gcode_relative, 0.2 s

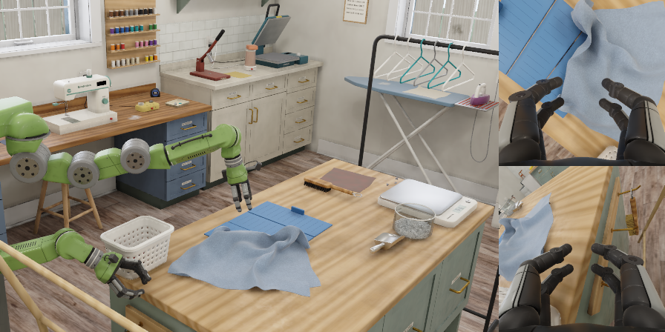R 535 265 939, 66 53 -53, 28 -83 -48, 28, tips 19 -22 146, 18 22 147, -18 22 147, -18 -22 147. L 551 720 1074, 19 20 -96, 64 -77 -4, 58, tips 18 37 146, 18 -37 146, -18 -37 147, -18 37 146. Camera 1706 -711 1924, -58 73 -36, 77 64 5

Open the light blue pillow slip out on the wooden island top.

T1 G91 G1 X0.0 Y0.0 Z0.0 A0.0 B0.0 C0.0 S28.3
T2 G91 G1 X-30.2 Y3.2 Z-17.3 A-2.4 B3.9 C-5.8 S60.3
